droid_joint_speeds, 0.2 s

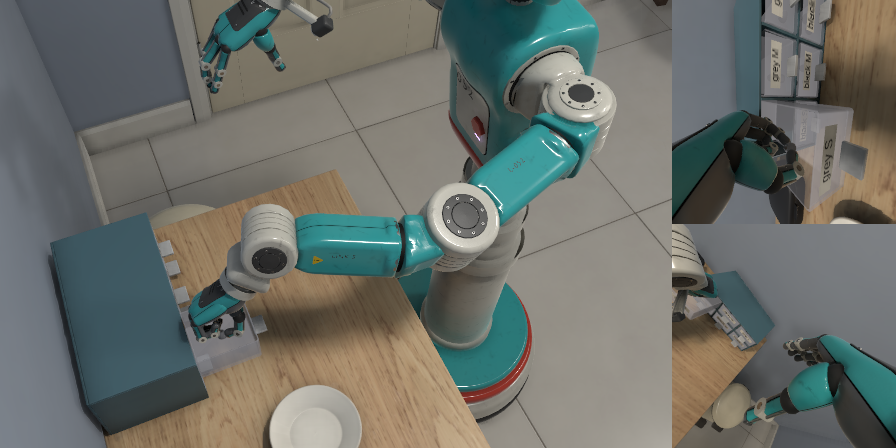R joints 128 3 -73 57 -105 101 -128, 415 14 297, 0 0 -100, 100 0 0, 63, tips 10 -8 81, 14 69 82, 3 70 83, -8 70 80, -19 69 68. L joints 93 27 -71 49 60 -67 -11, 533 194 82, 6 37 -93, -90 42 11, 2, tips 11 -21 72, 12 -38 73, 4 -28 48, -7 -27 43, -14 -26 39. Torso joints 259. Camera 555 582 842, -23 -52 -82, -92 40 0

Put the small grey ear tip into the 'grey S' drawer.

[0.00, 0.00, 0.00, 0.00, 0.00, 0.00, 0.00, 0.00, 0.000, 0.000, 0.000, 0.000, 0.000, 0.000, 0.000, 0.000, 0.000, 0.000, 0.000, 0.000, 0.000, 0.000, 0.000, -0.06, -0.02, 0.00, -0.07, -0.01, 0.08, -0.03, 0.99, 0.000, 0.000, 0.000, 0.000, 0.000, 0.000, 0.000, 0.000, 0.000, 0.000, 0.000, 0.000, 0.000, 0.000, 0.000, 0.000]
